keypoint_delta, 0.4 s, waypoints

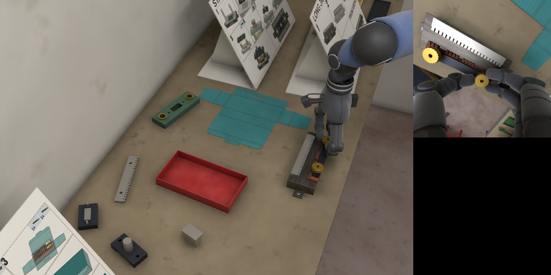R 296 940 958, -1 100 -1, -2 1 100, 19, tips 0 -25 159, 15 17 161, -15 17 160. Base. Camera 987, -1 69 72, 100 1 0

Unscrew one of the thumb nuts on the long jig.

R500500500501501492500501508t500497500i500506500m500505500 B500500500
